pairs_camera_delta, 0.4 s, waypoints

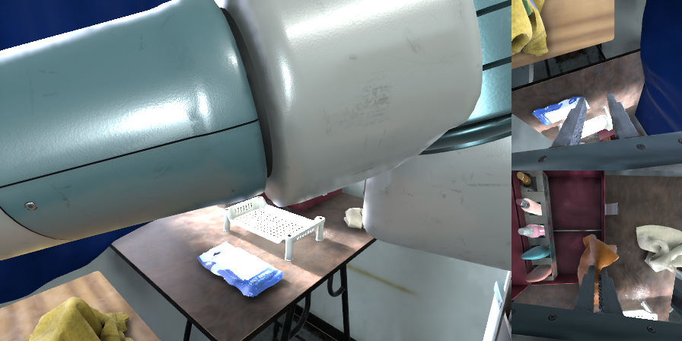R 204 -44 1172, 4 97 23, 59 16 -79, 8. L -312 86 641, 25 61 75, -69 -43 58, 39. Base. Camera 461, 1 -96 -27

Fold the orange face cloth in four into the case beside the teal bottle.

R: position x=-20 y=+22 z=+28 rotation rx=-0.6 ry=-4.3 rz=-1.7 grip=-3 | L: position x=+0 y=+0 z=+0 rotation rx=+0.1 ry=+0.0 rz=+0.0 | base forward=+0 left=+0 turn_left=+0.0
